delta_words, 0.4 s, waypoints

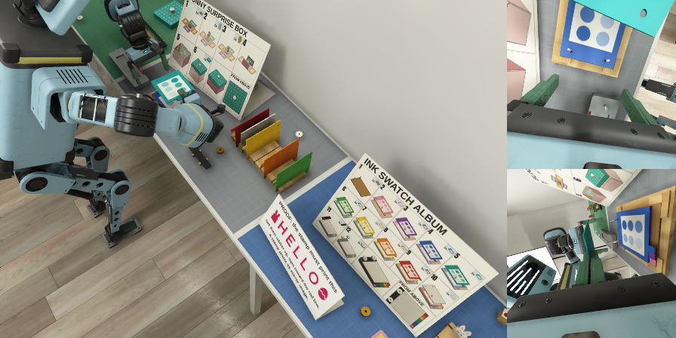R -244 1036 964, -52 14 84, 9 99 -11, 1. L -380 1104 1123, 15 97 -20, -79 0 -61, 110. Base. Camera 1168, 0 84 54, 100 0 0

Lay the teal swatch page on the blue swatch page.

R left 14 down 50 away 36 tipnear 4 ccw 5 tipright 1 close 1 L right 0 tipaway 0 B500500500
